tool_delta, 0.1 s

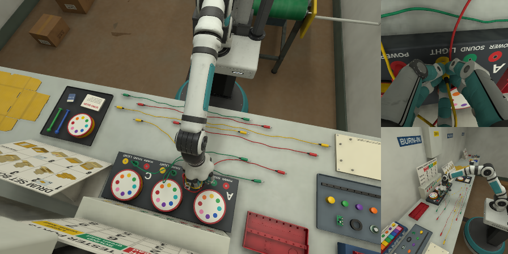R -2 749 110, 10 96 -26, 36 -28 -89, 6, tips 0 -10 146, 11 -3 147, 7 10 147, -6 9 147, -9 -3 147. Base. Camera 819, -5 92 39, 100 6 0

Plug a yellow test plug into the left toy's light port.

R501497510500500500529t500528478i461512463m476467464r524467463l538513463 B500500500
